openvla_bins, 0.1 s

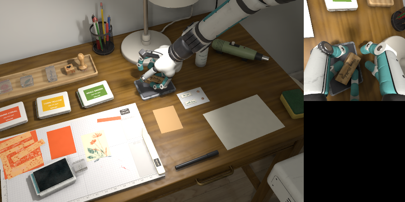R -8 -90 1115, -53 35 77, 60 -48 64, 51, tips 0 -34 146, 32 -10 147, 20 27 146, -19 28 147, -32 -11 147. Camera 1589, -1 -65 -76

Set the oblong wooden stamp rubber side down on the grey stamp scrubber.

127 128 128 128 128 128 93 128 128 128 128 128 128 128 128 128 128 128 128 128 128 128
